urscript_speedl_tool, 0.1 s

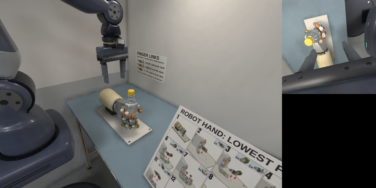R -101 182 495, 1 100 1, -70 1 -72, 70. Base. Camera 500, 1 46 89, 100 -3 0

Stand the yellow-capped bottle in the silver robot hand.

halt
